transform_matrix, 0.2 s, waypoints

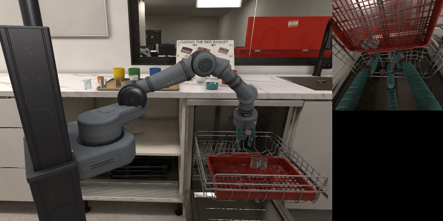R 715 -122 478, 33 17 -93, -94 9 -32, 47. Base. Camera -113 -624 958, 55 77 -33, 81 -58 0
matrix: -0.034 -0.943 0.331 0.715 -0.982 0.094 0.166 -0.122 -0.187 -0.319 -0.929 0.478; gripper: 0.047
base: 0.000 0.000 0.000

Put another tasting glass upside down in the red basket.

matrix: -0.294 -0.928 0.228 0.657 -0.805 0.369 0.464 -0.061 -0.515 -0.047 -0.856 0.569; gripper: 0.056
